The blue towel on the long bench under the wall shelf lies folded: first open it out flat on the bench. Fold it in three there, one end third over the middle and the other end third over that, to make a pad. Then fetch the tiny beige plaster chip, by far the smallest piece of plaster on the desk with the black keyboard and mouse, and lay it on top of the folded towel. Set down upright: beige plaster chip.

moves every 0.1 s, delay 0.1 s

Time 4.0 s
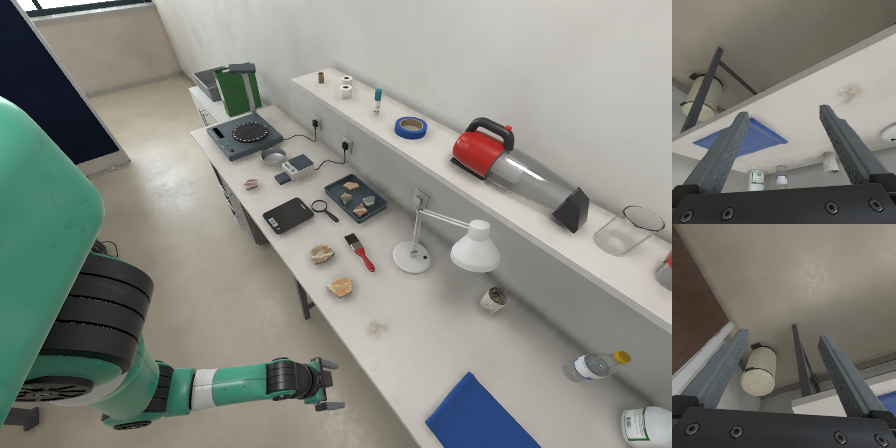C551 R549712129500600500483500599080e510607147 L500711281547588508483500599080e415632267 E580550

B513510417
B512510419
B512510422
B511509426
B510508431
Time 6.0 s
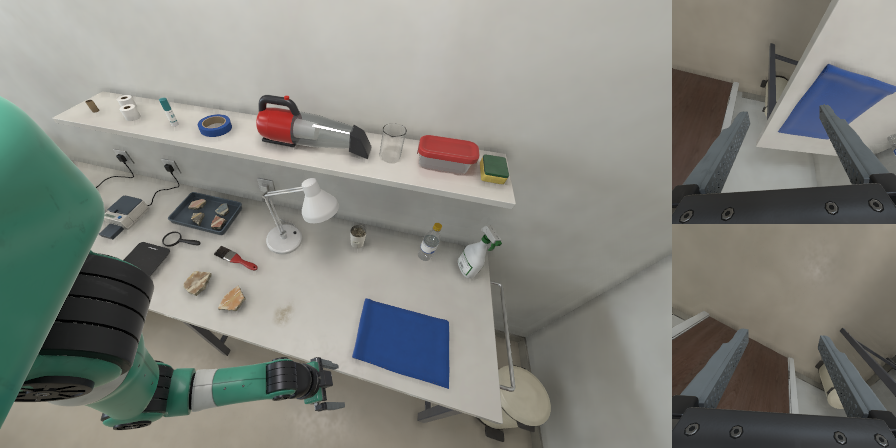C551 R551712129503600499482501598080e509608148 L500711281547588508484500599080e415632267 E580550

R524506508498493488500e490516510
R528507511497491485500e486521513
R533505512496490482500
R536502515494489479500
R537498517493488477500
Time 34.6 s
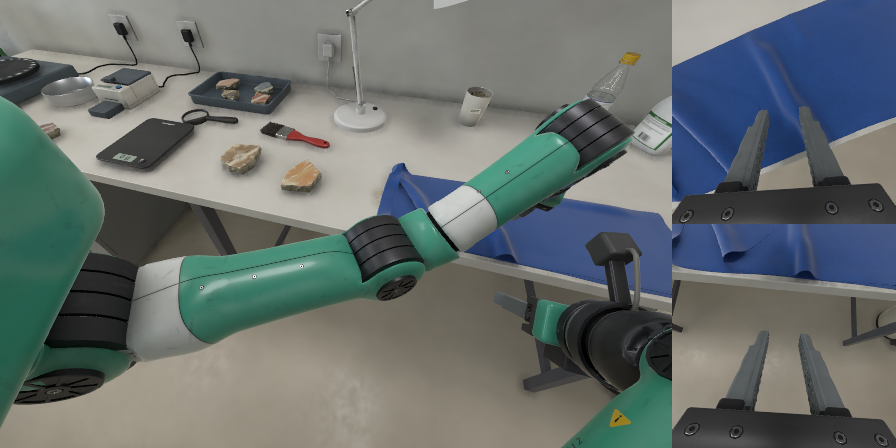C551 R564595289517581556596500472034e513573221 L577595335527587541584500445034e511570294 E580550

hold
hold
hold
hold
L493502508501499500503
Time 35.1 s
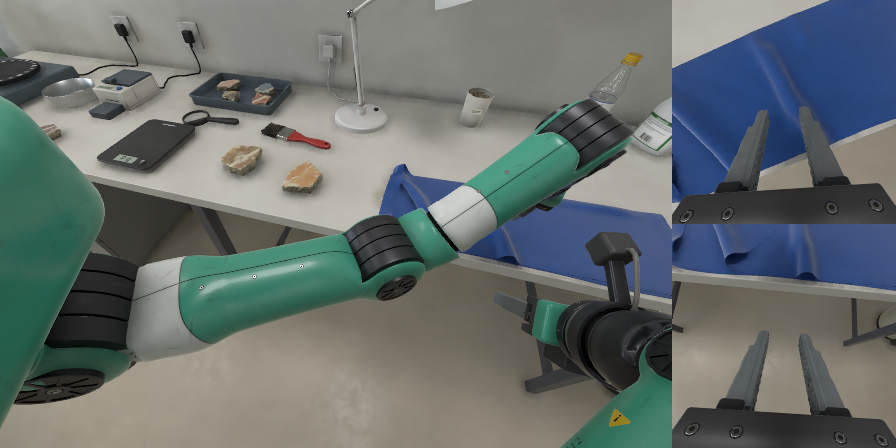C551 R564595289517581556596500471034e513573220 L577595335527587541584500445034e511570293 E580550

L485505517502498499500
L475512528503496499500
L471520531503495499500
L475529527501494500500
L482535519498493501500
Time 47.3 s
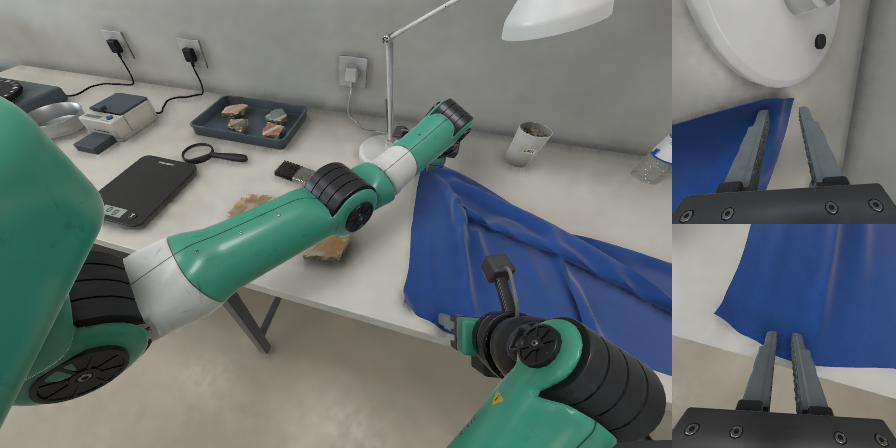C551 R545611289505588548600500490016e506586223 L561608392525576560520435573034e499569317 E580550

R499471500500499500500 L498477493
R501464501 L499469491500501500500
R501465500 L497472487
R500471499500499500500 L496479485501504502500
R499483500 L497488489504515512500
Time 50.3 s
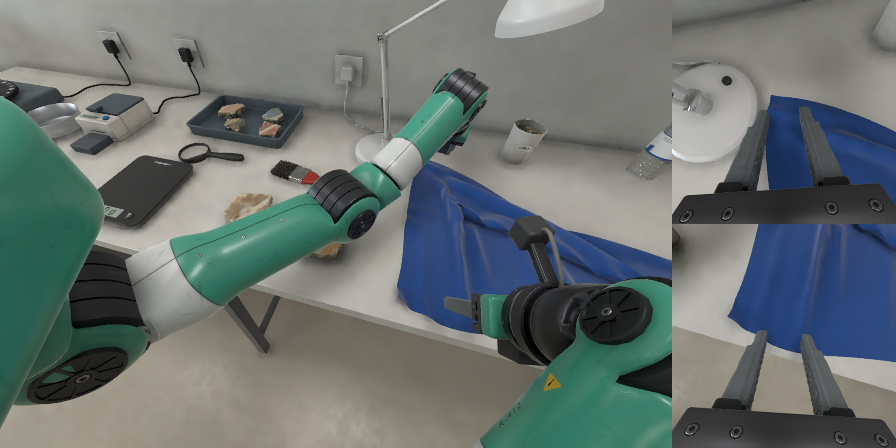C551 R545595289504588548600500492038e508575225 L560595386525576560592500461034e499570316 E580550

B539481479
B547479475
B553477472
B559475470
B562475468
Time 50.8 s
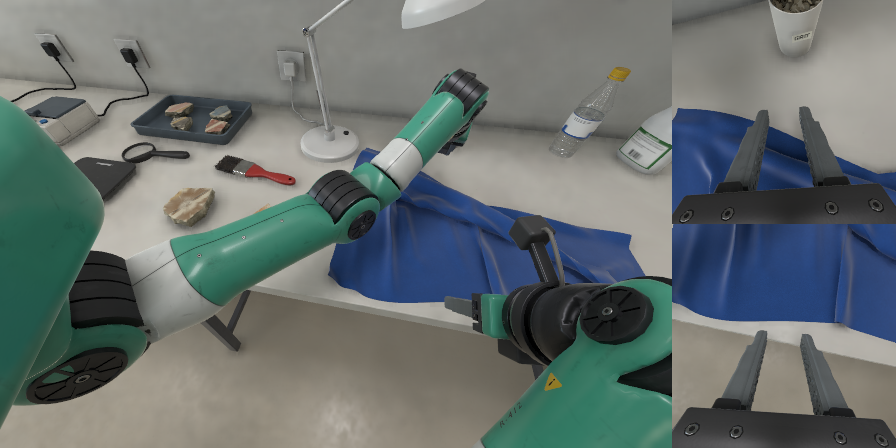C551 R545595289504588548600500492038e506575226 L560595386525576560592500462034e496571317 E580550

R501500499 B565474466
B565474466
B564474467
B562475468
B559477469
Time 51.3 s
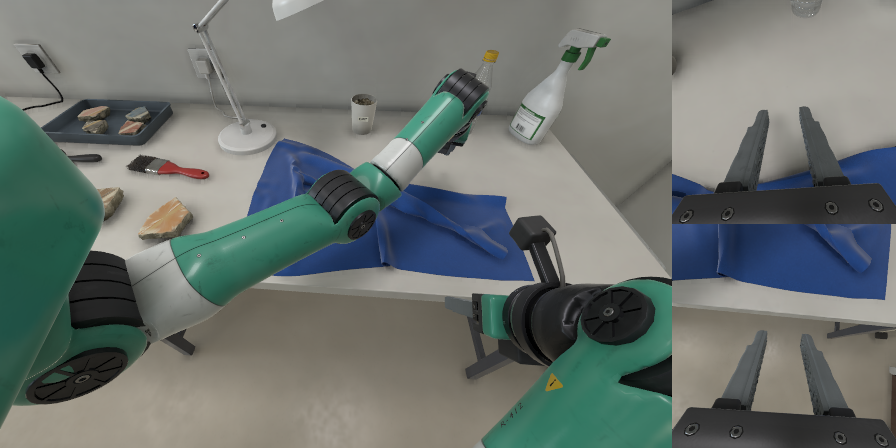C551 R545595289504588548600500492038e505575226 L560595386525576560592500462034e495571317 E580550

B553479472
B547482476
B540484480
B532488483
B522491488
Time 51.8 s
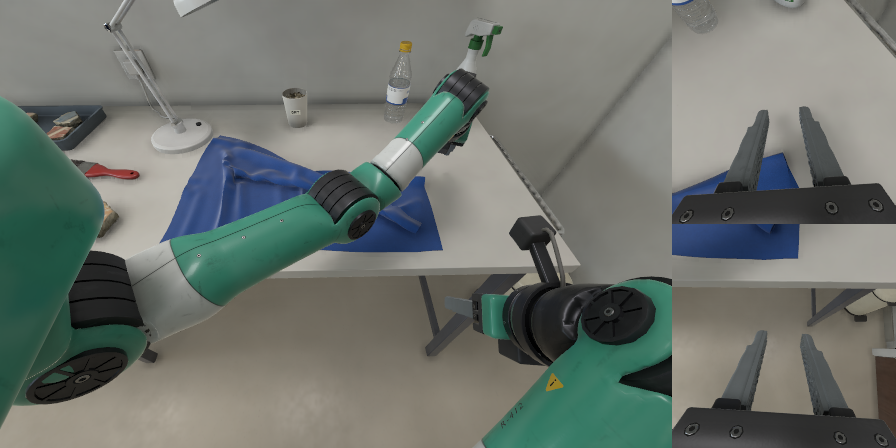C551 R545595289504588548600500492038e507575226 L560595386525576560592500462034e498571316 E580550

B513495493
hold
hold
hold
hold
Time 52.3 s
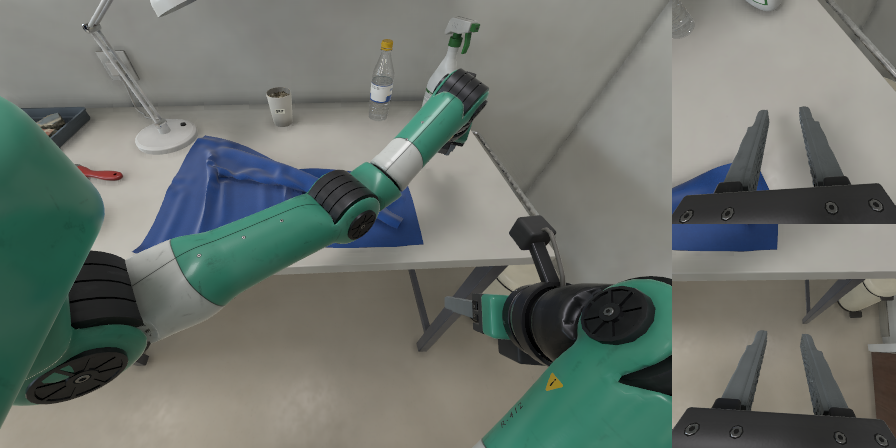C551 R545595289504588548600500492038e509574225 L560595386525576560592500462034e500570315 E580550

hold
hold
hold
hold
B499494500
B496480501
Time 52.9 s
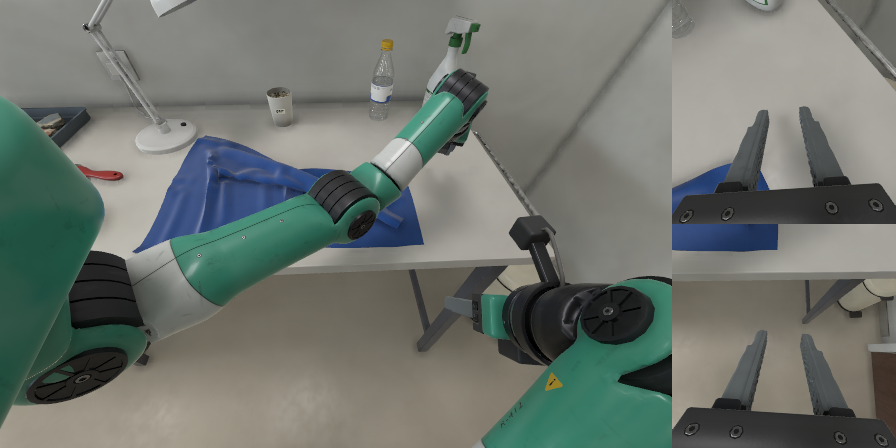C551 R545595289504588548600500492038e509574225 L560595386525576560592500462034e500571316 E580550

B493465502
B491452503
B490446504
B489445504
B490451503
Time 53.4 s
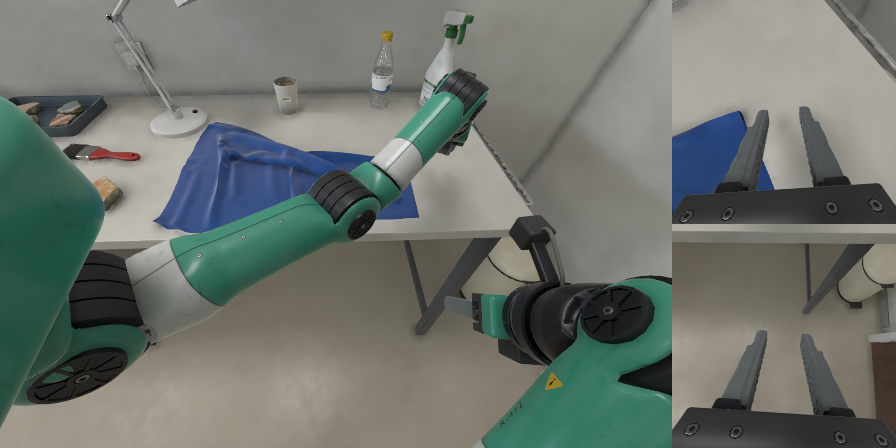C551 R545595289504588548600500492038e509574228 L560595386525576560592500462034e500570319 E580550

B493462502
B496477501
hold
hold
hold
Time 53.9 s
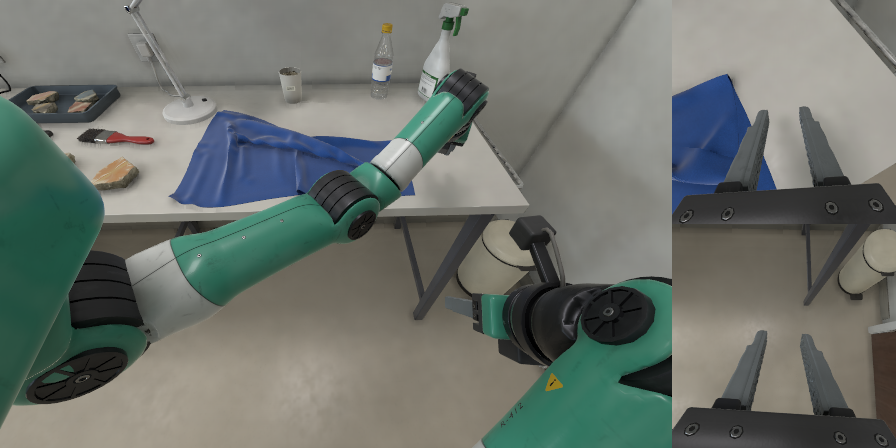C551 R545595289504588548600500492038e509574225 L560595386525576560592500462034e500571316 E580550

hold
hold
hold
hold
hold
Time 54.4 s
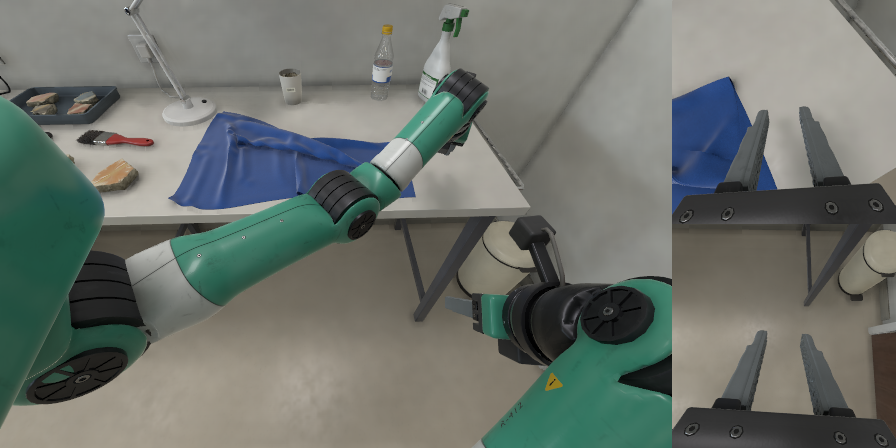C551 R545595289504588548600500492038e509574225 L560595386525576560592500462034e500571315 E580550

hold
R498500512503502500500 L491500500499498500504
R497500526507504500500 L480500500497496501500
R494500544512505499500 L466500500496494502500
R493500555515505498500 L458500500495492502500
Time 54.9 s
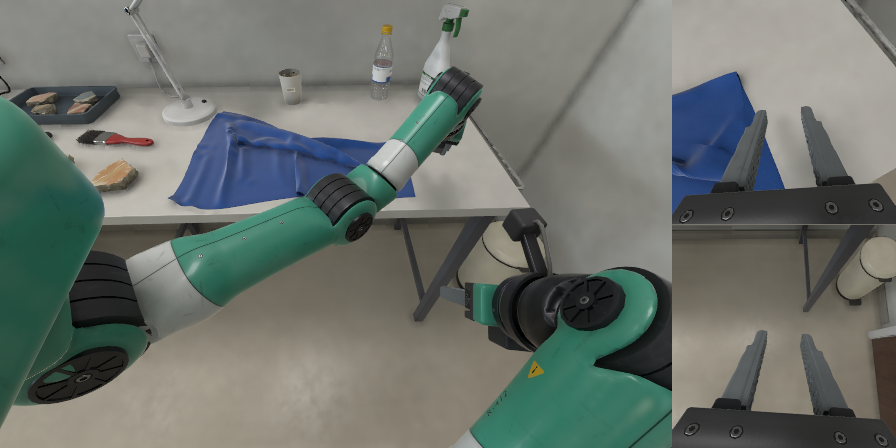C551 R545595295506585552599500489038e508575226 L555595386523578559593500464038e499573316 E580550

R492500562517504498500 L453500501495490502500
R493500562518503497500 L453500501494489502500
R494499554516501497500 L459500501495490502500
R495499541513501498500 L469500500495492502500
R497499524508500499500 L482501499
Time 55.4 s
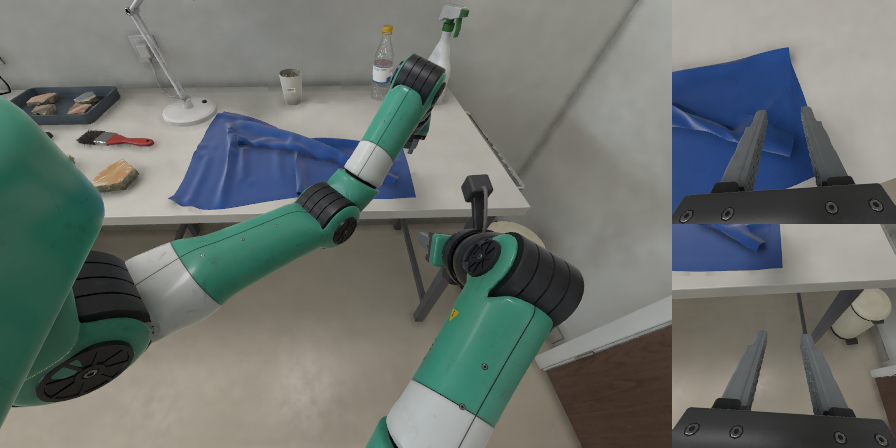C551 R542595321511570571599500485038e502573232 L535595386513582555598500479038e494580320 E580550

hold
R501499503502500499500 L498500500
hold
hold
hold
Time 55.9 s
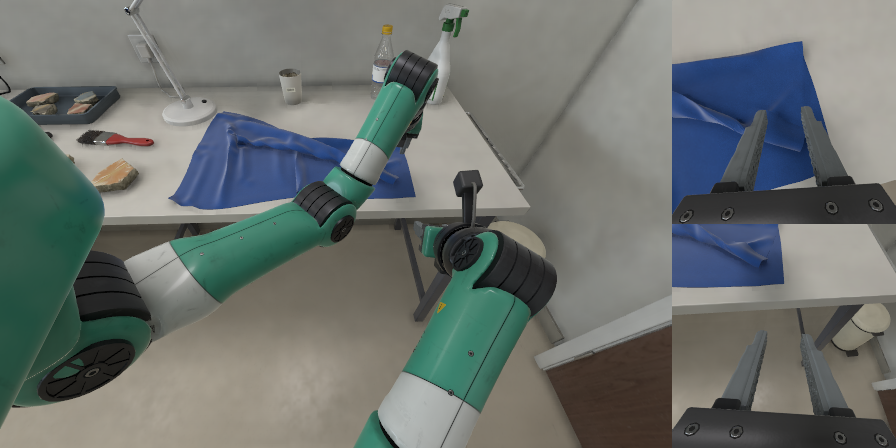C551 R541595325512566574599500485038e501572233 L532595386510584554598500481038e493580321 E580550

hold
hold
R500500501
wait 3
L499511497
L498522494499499500500
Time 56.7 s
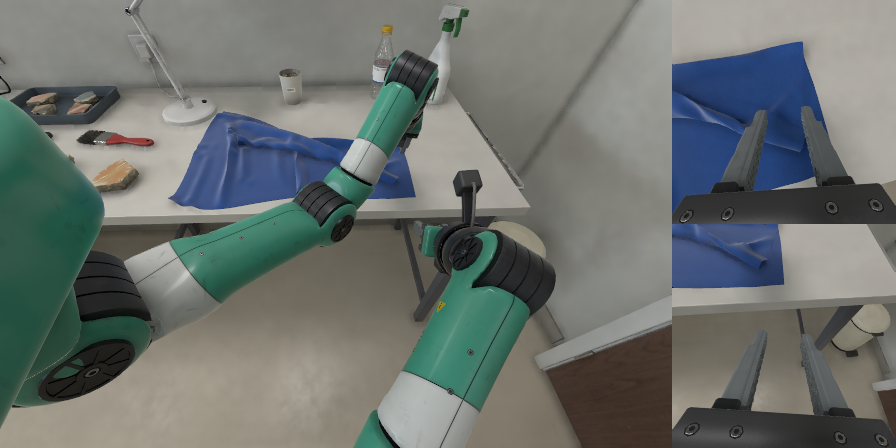C551 R541595326512566574599500485038e500572233 L532595386510584554598500481038e493580321 E580550

L497534493496496500500
L498537495493493501500
L499533498492492501500
L500524499494493501500
L500513499
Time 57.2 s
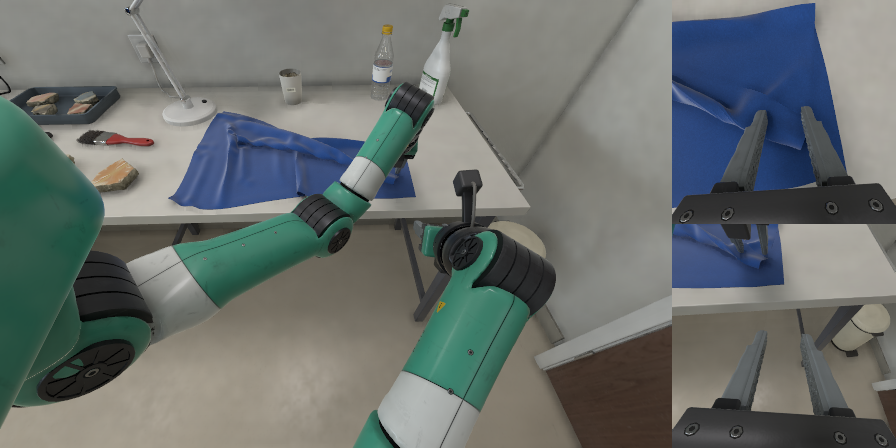C551 R541595326512566574599500484038e500572233 L531610384505588547599500489038e492586320 E580550

L499506499499498500490
L499504499499500500490
R500500499 L498504499499500500490
L496504500499500501490
L495504500499500501490
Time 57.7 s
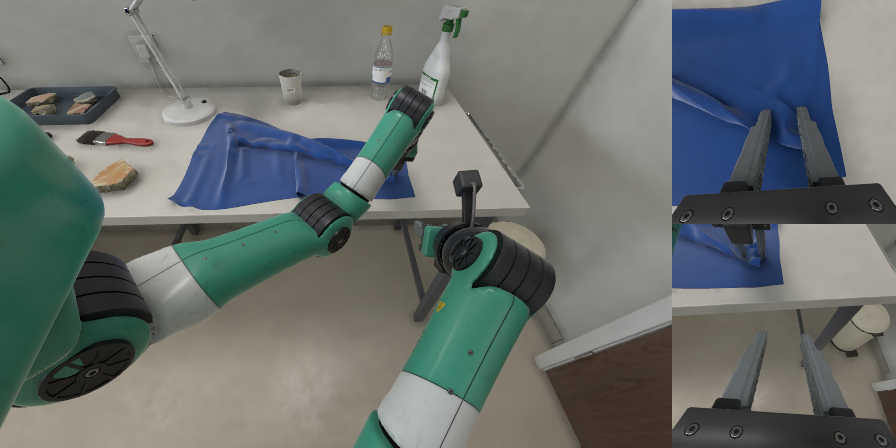C551 R541595326512566574599500484038e500572233 L531611384504589546600499492029e492586320 E580550

L494504500499500501490
L495504499500500500490
L495504499500500501490
L497504499500500501495
L498504499499500501500
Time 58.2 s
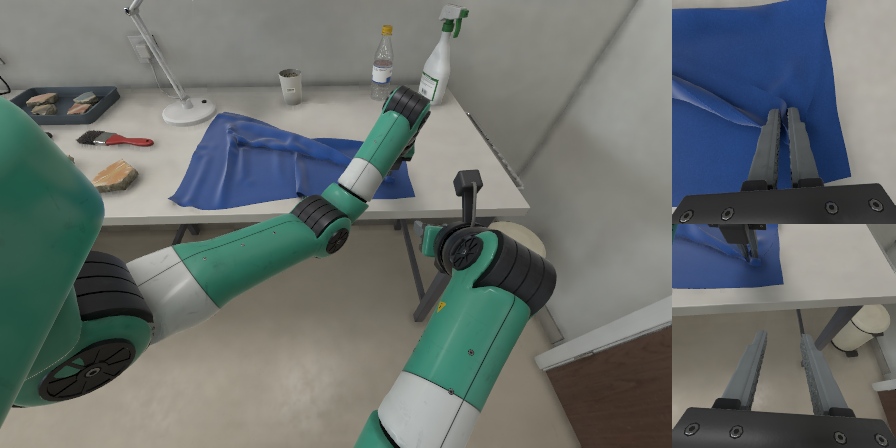C551 R541595326512566574599500485038e500572233 L530611384504589546600500492003e491587320 E580550

hold
hold
L498494499501502500500
L498482500504505500500
L498466503508507499500
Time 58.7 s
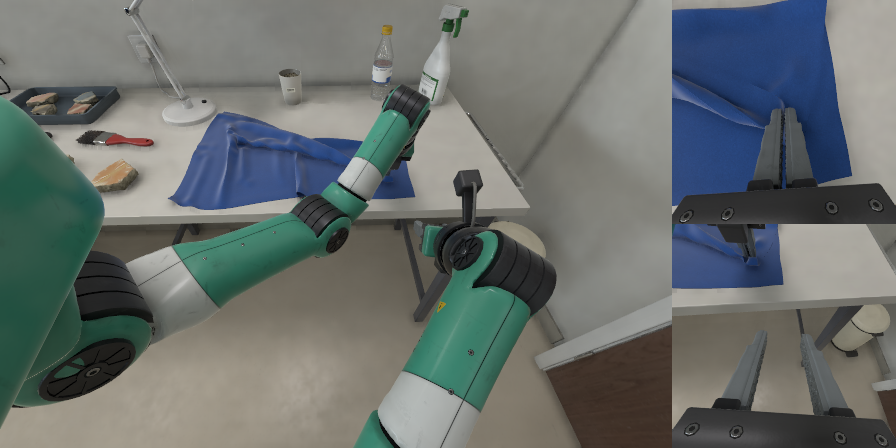C551 R541595326512566574599500484038e500572233 L529610384505588547600500491003e491587320 E580550

L499456505510508499500
L500456506510508499500
L500462506508506499500
L500476504505503499500
hold
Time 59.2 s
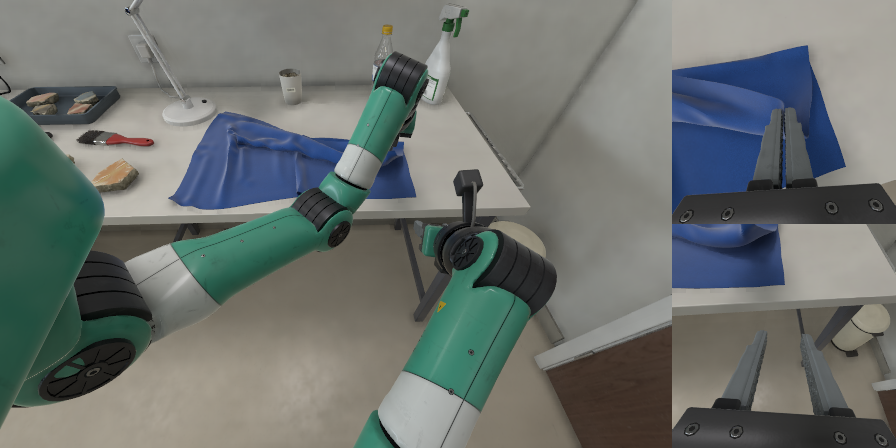C551 R541595326512566574599500485038e500572233 L529592386512581558598500479003e492584321 E580550

hold
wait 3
B500501500
B502509500
B504522500
B507537499
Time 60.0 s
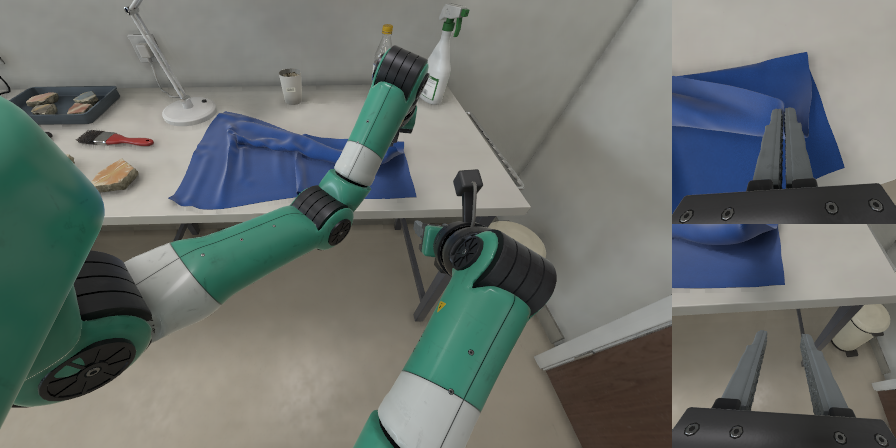C551 R541595325512566574599500484038e501572233 L529591386513580558598500479003e492583322 E580550

B510549499
B511556499
B511557499
B511552498
B509543499
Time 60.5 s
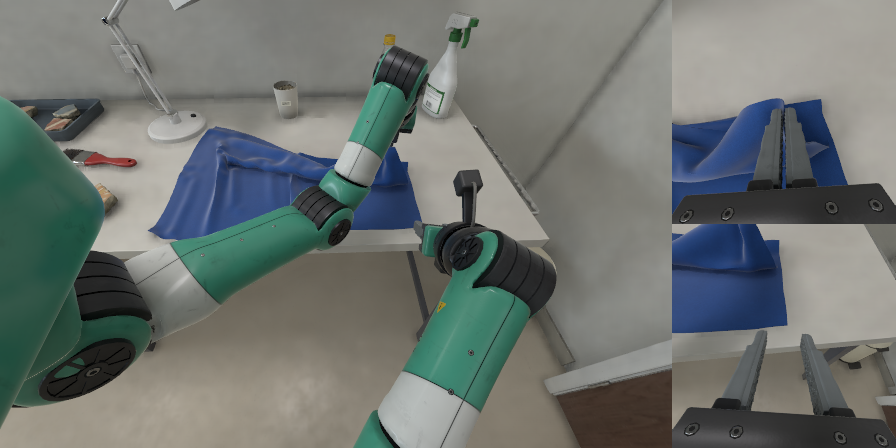C551 R541595326512566575599500485038e500572233 L529590386513580558598500479003e492583321 E580550

B506530499
B503514500
hold
hold
hold
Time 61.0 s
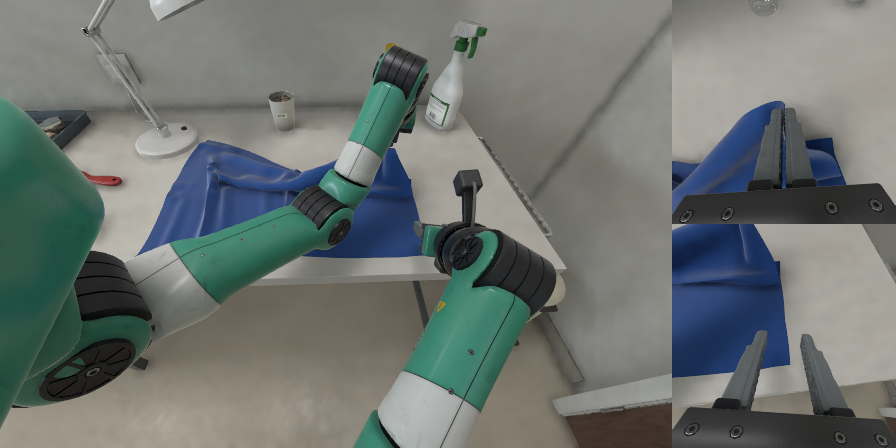C551 R541595326512566574599500484038e500572233 L529590386513580558598500479003e492583321 E580550

hold
hold
hold
hold
hold
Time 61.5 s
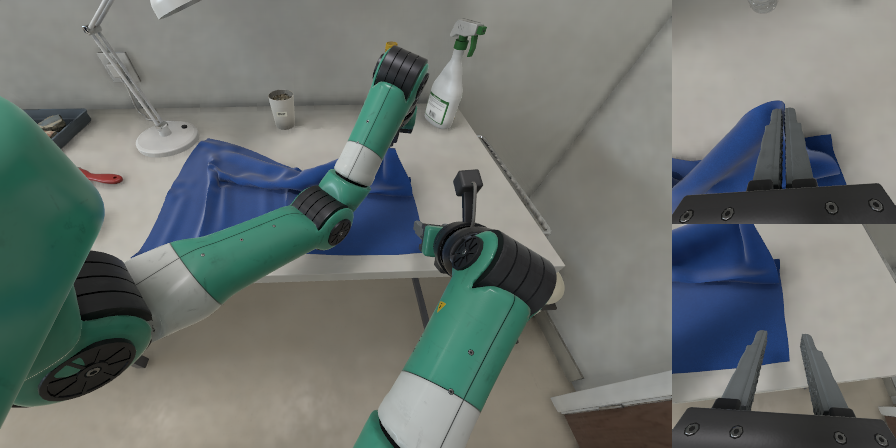C551 R541595326512566574599500484038e500572233 L529591386513580558598500479003e492583321 E580550

R500510502499500500500
R501522504498499500500
R501533504
R501536504500500500500
R500533502
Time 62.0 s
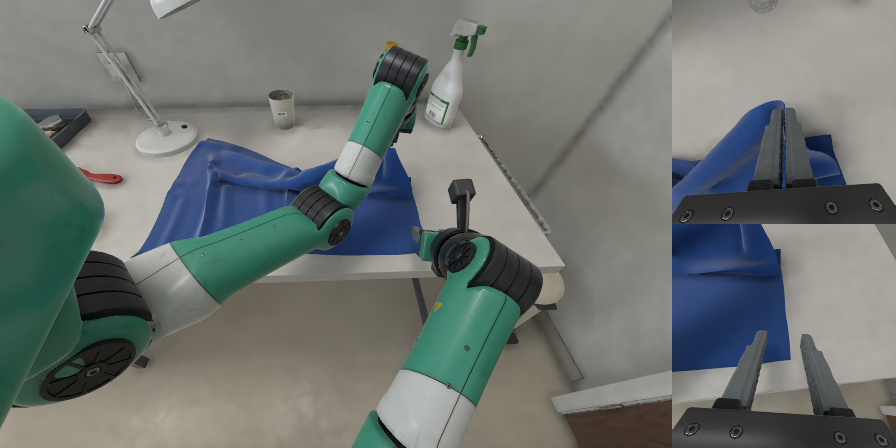C551 R542602327511567573599500485038e500571233 L529591386513580558598500479003e492583321 E580550

R500525501
R500514500
R500507500500500500488
R499504499
R498504499499500500477
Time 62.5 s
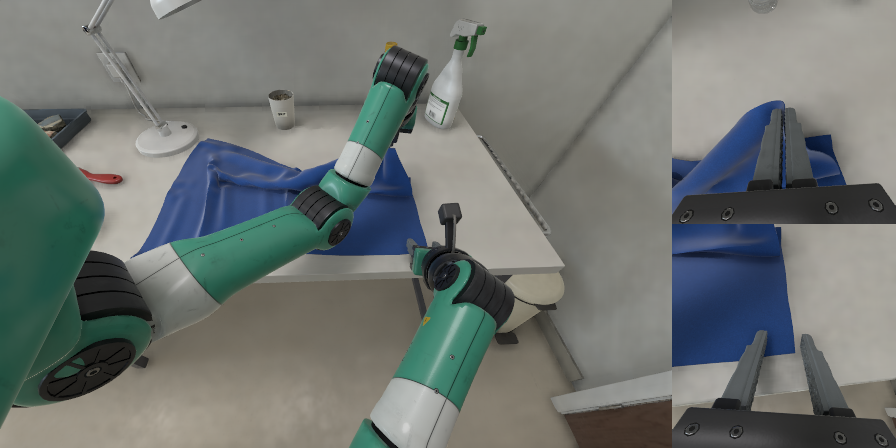C551 R542611327511566574599500485038e500576232 L529591386513580558598500479003e492583321 E580550

R497504499
R497504499499500500490
R497504499499500500492
R496504499499500500494
hold
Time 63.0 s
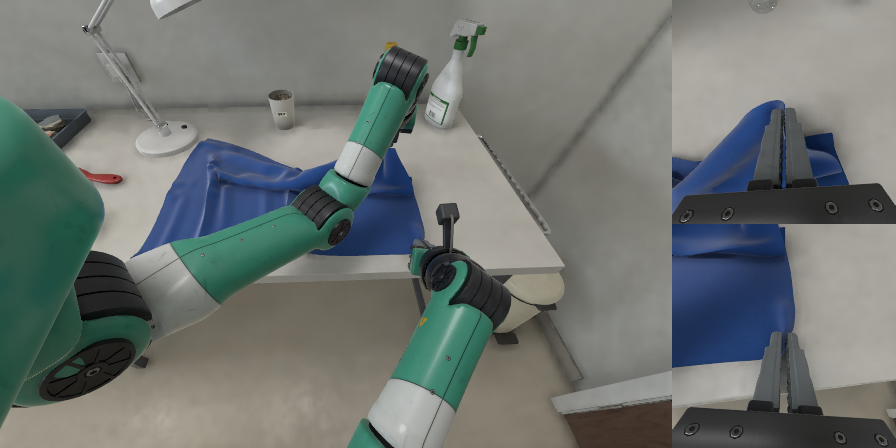C551 R541611328511566574599500485004e499577232 L529591386513580558598500479003e492583321 E580550

hold
hold
hold
R495493498 L496498510501499500500
R491480497500499500500 L491495522502497500500
R486462497501498500500 L485490536504496499500
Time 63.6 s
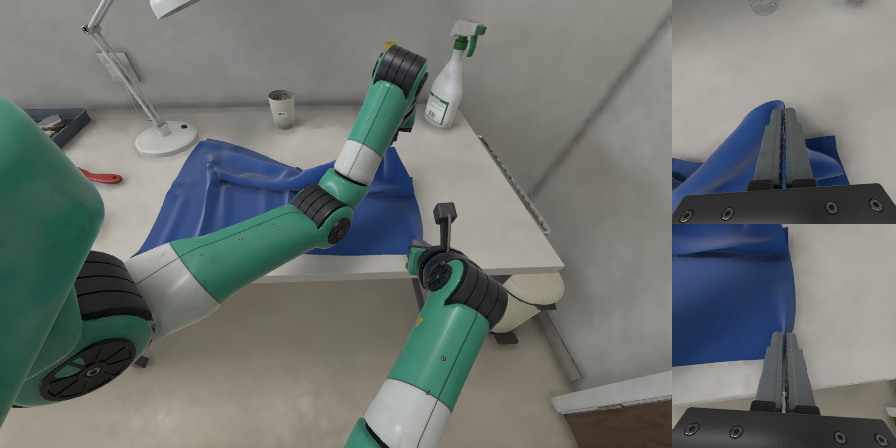C551 R539610327511566574599500485002e499579233 L528590388512580559598500480003e492582322 E580550

R483452497501497500500 L482484543505495499500
R479447496501497500500 L480477546506495499500
R476446494501497500500 L478471546506495499500
R473447494501496500500 L475465544506495499500
R470447494501495500500 L473462540506495499500
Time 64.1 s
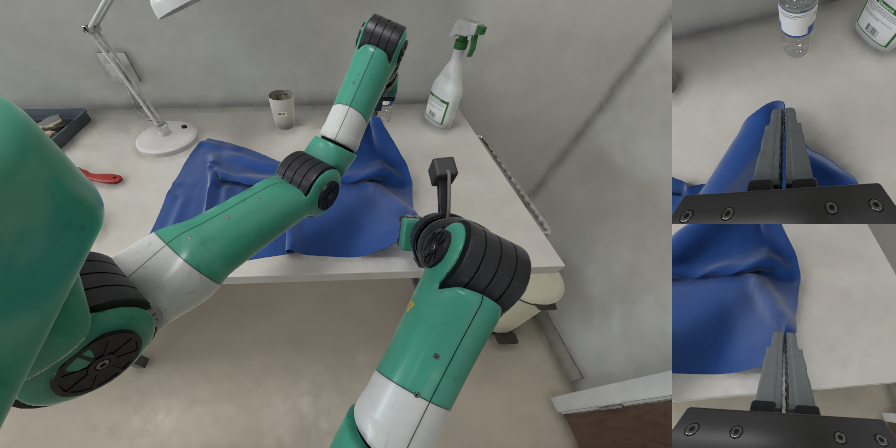C551 R530587325509565576599500489002e497577234 L520581408508575565599500488003e487572329 E580550

R468447494501495500500 L471460531507496499500
R466449495501495500500 L468460523507496500500
R463451495500494501500 L464460516507495500500
R460453496501494501500 L461461513506495500500
R458455496501493500500 L458462509506494500500
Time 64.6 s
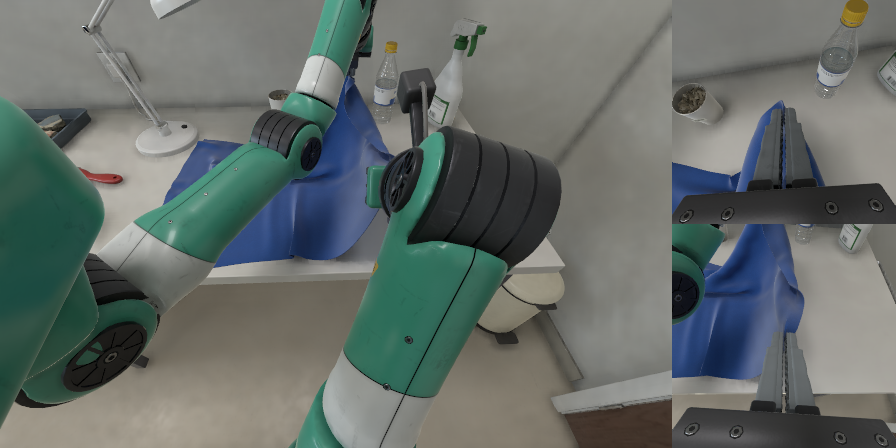C551 R515564323502563577600500497002e494568238 L505563421503568573600500495003e480558335 E580550

R458459497501493500500 L457463506506494500500
R463466498501494500500 L461468503505494500500
R471475498500495501500 L468474502504496500500
R483486499 L481485501502497500500
R492494499500498500500 L492494500
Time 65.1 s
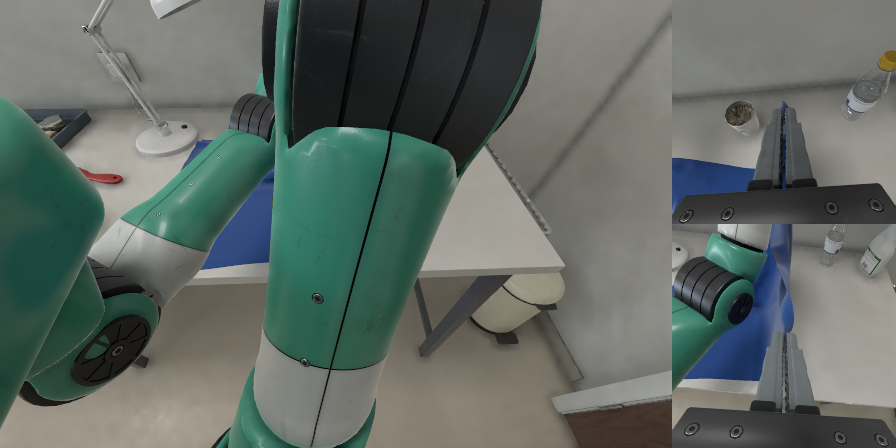C551 R498548322495562578600500506002e488558242 L487547423498562578600500503003e473553339 E580550

hold
hold
hold
hold
hold
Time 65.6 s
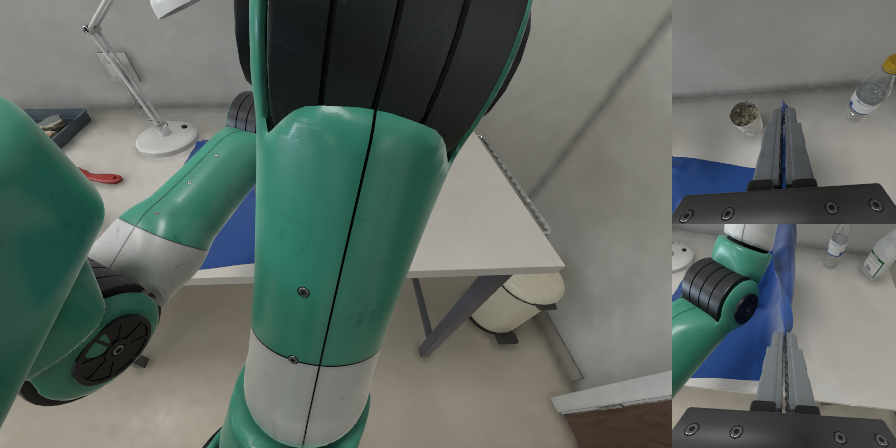C551 R497547322495562578600500507002e487556242 L487547423497562578600500504003e472553339 E580550

hold
hold
hold
hold
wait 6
B505500498
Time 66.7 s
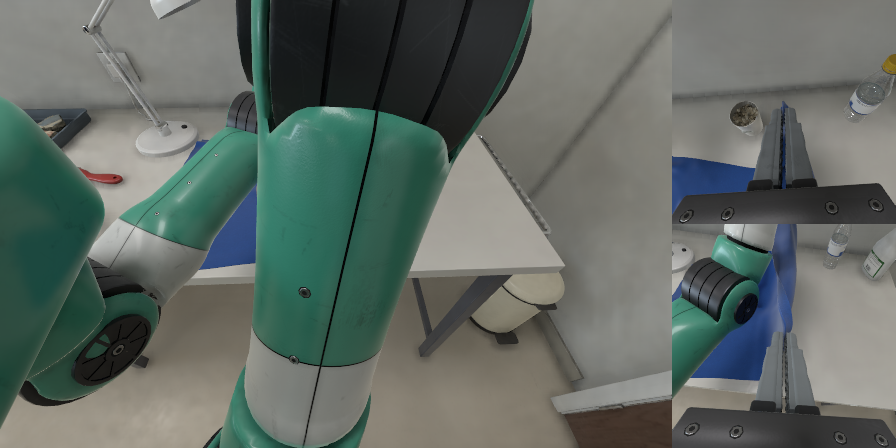C551 R497547322495562578600500507002e487557242 L487547423497562578600500504003e472553339 E580550

B518500492
B534501485
R505499500 B547501480
B551501478
B547501479
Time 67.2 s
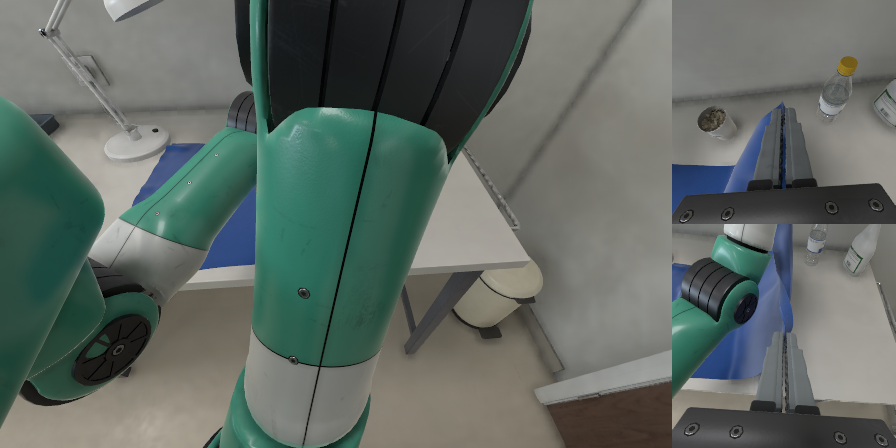C551 R497547322495562578600500507002e484557241 L487547423497562578600500504003e468553339 E580550

B535500484
B518499492
hold
hold
hold
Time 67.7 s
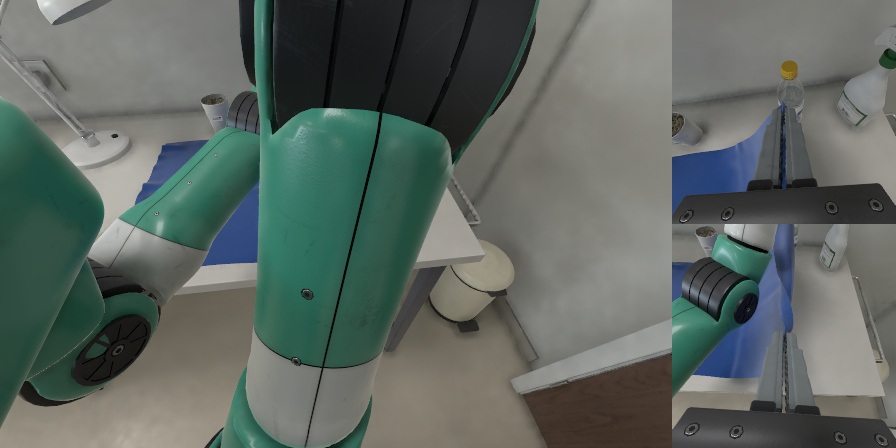C551 R497547322494562578600500507002e487557242 L487547423497562578600500504003e472553339 E580550

hold
hold
hold
hold
hold
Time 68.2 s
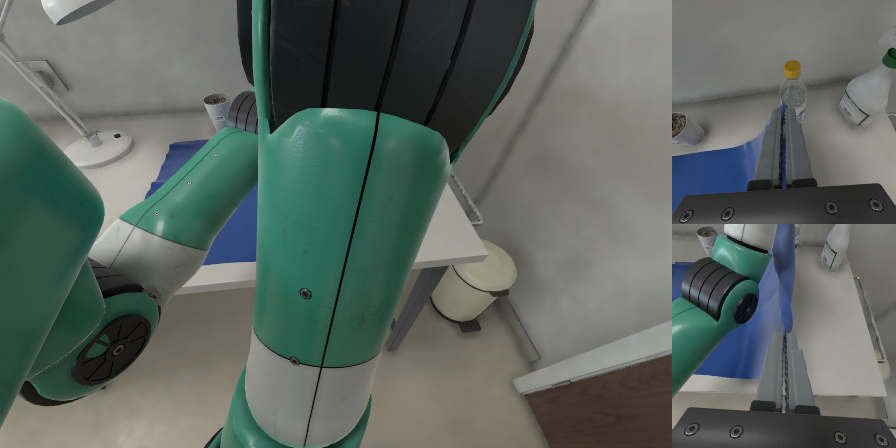C551 R497547322495562578600500507002e487557242 L487547423497562578600500504003e472553339 E580550

hold
hold
hold
hold
hold
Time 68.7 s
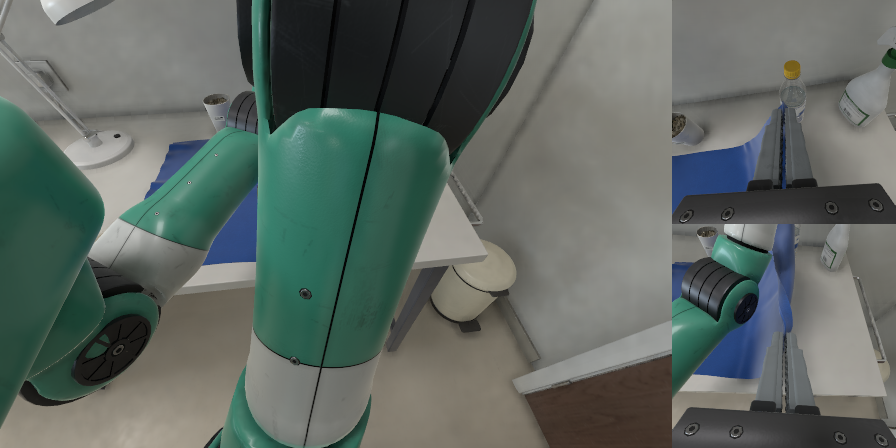C551 R497547322495562578600500507002e487557242 L487547423497562578600500504003e472553339 E580550

hold
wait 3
R508509501500501500500 L507510501501501500500
R517520502500503500500 L515520503502503500500
R526531503501505500500 L524532504503505500500
R530536504501506500500 L528537505504506500500
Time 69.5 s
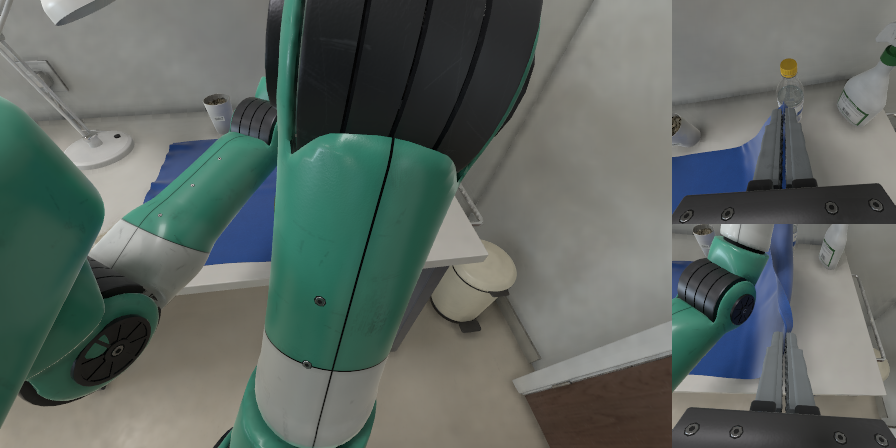C551 R500550322496562578600500506002e488559241 L489550424498561579600500503003e473556339 E580550

R533540505501506500500 L529540505505506500500
R533540505501506500500 L530541506505506500500
R534540504501506500500 L531541506505506500500
R533540504501506500500 L531540506504506500500
R533541504501506500500 L531540505505506499500
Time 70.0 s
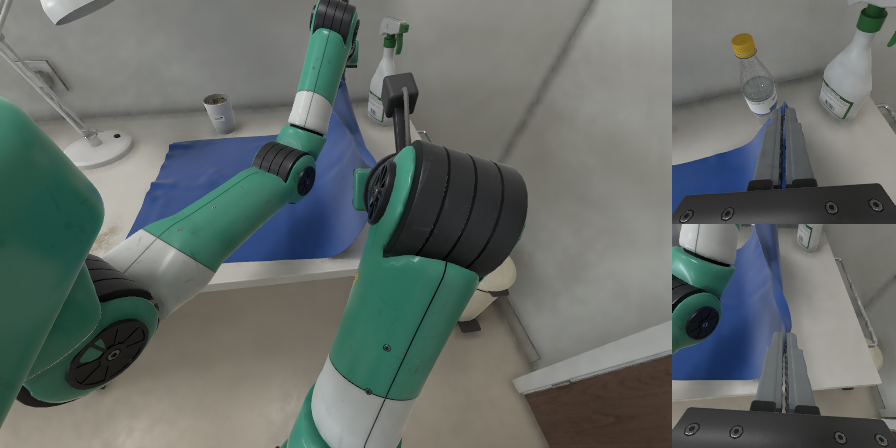C551 R514568324503561579600500496002e493572238 L502568426506556583600500493003e477573336 E580550

R533541504501506500500 L530540505505506499500
R533541504501505500500 L530541505505505499500
R533541504501505499500 L530540505504505499500
R532541505501505499500 L530541505504505499500
R531541504502505499500 L530541505505505499500
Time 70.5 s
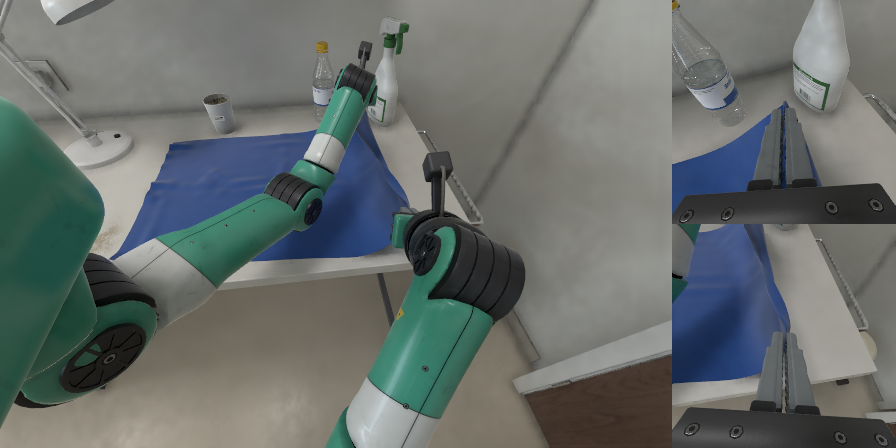C551 R530587326509560580599500488002e496581233 L517587428513550586599500485003e480584331 E580550

R529541504502505500500 L528541504505505499500
R527541504501504500500 L526540504505504499500
R522535503501503500500 L521534503504504499500
R516527502500502499533 L516526502503503500533
R508516501500502500500 L509515501
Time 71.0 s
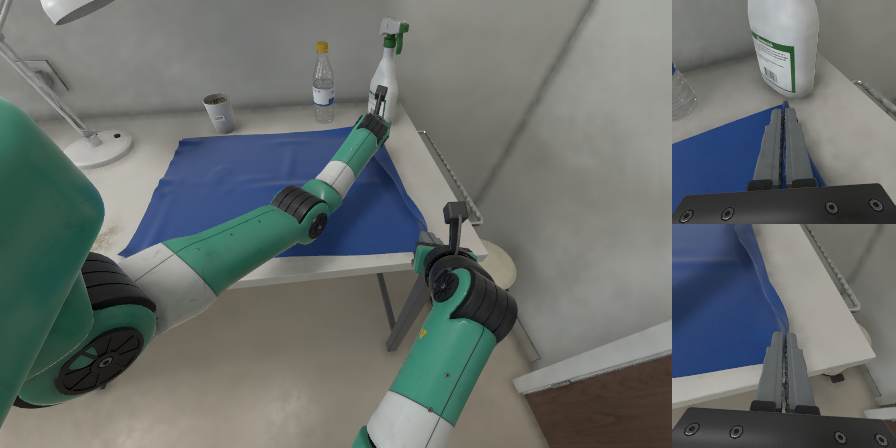C551 R543606328515558580598500482002e499583231 L529606430520543588598500478003e482588327 E580550

R503506501
hold
hold
hold
hold
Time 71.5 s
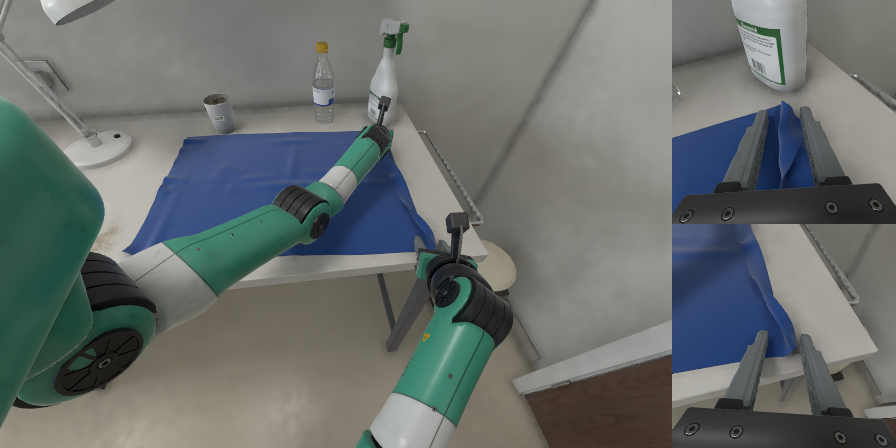C551 R545610328516558580598500480035e500582230 L532610430521542588597500477036e482588327 E580550

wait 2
R500499500 L500499500
R500497500 L500496500
R500487500 L500487500498500500500
R499477500 L499478499496499500500
R497470500499499500500 L498471497495499501500
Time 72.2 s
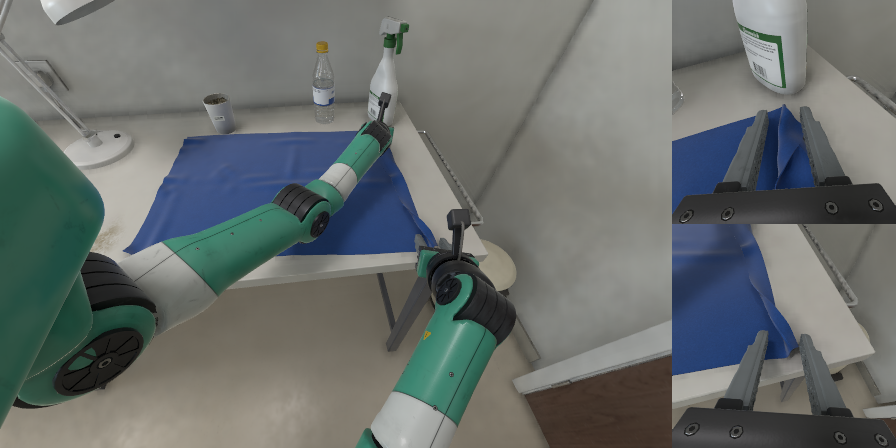C551 R545607328516558580598500480035e500582231 L532607430521543588597500477036e483587327 E580550

R495470501 L496472495495499501500
R496480500499499500500 L497482496
L498492498
hold
R500500500
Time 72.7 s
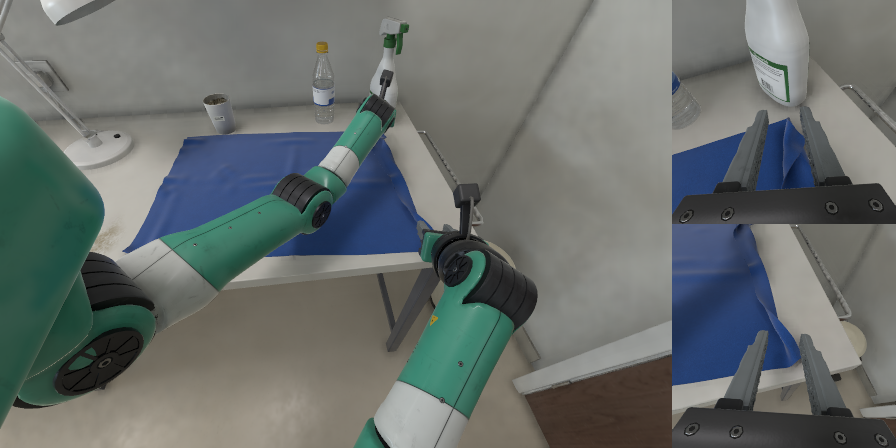C551 R544598328515559579598500481035e500577232 L530598429520548585598500478036e483582329 E580550

hold
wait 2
L499500501
R499500500
L499500501
hold
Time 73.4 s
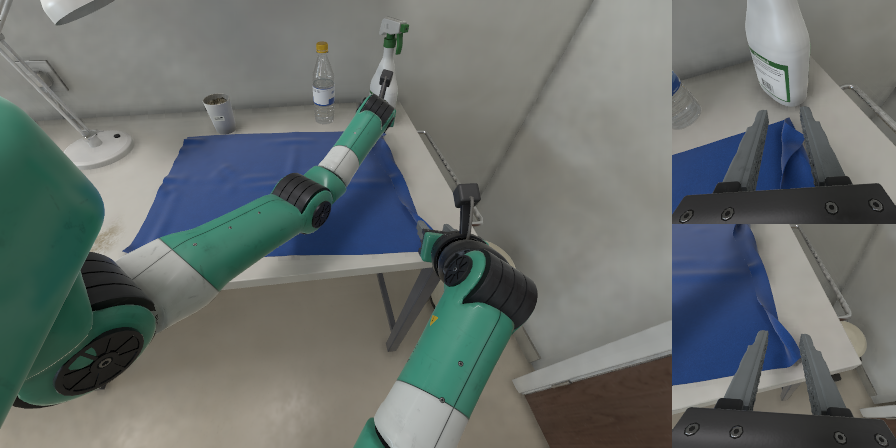C551 R544598328515559579598500481035e500577232 L530598429519548585598500478036e483582329 E580550

hold
L492500493498499501478
L482501485495498501500
R500500500 L475503478490496502500
L472505475486494503500
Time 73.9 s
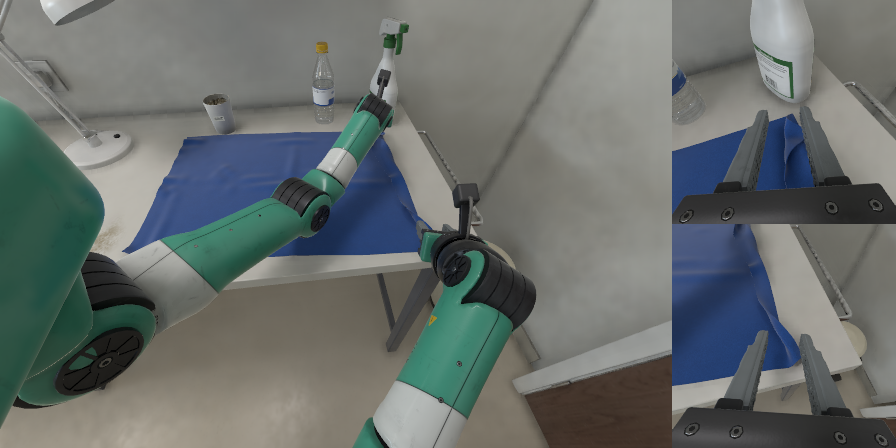C551 R543598328515559579598500481035e500577232 L527598427518550584598500479029e482586328 E580550

L472507474483493503500
L473510473482493503500
L479517473482493502500
L487523476483493502500
L497526483487495501500
